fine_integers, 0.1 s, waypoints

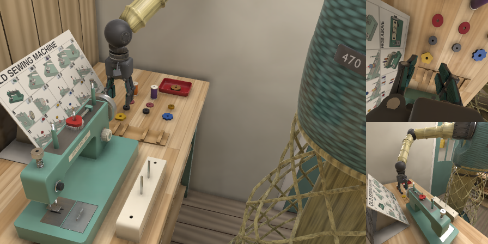R 344 -683 91, 0 0 -100, -77 64 0, 55. Base. Camera 634 265 694, -41 -70 -58, -89 45 9
34371,-68284,9106,-13343,28407,11,5529,0,0,0

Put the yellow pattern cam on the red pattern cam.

34355,-68459,4395,-14011,28076,-50,5527,4,-24,-5
